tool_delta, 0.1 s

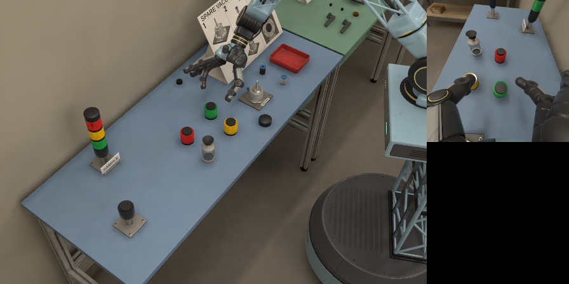R 7 1304 1348, -45 63 -63, -82 -1 57, 85, tips 0 -60 176, 30 125 157, 0 49 178, -30 125 157. Camera 1441, 0 77 64, 100 0 0

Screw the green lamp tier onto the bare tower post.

R480509523500499499488t500509500i500499501m500497500r500500500
